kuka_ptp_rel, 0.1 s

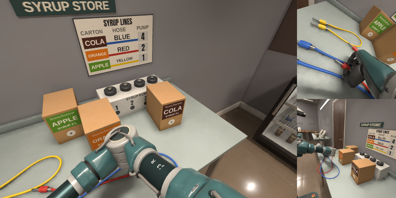R joints 71 -6 -99 104 -144 105 -59, 386 206 860, 3 9 -100, 98 -20 1, 4, tips 19 34 106, 18 62 106, 6 44 63, -10 42 56, -22 41 51. Torso joints 680. Base. Head -30 36. Camera 128 -44 1417, 70 -40 -59, -50 -87 0

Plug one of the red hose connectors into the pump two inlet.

PTP_REL {A1 0.97, A2 -0.09, A3 1.47, A4 0.69, A5 1.45, A6 1.32, A7 -0.04}
GRIP(0.0)
SET_ring({ring_x 0.4, ring_y 1.7, ring_z -0.6})
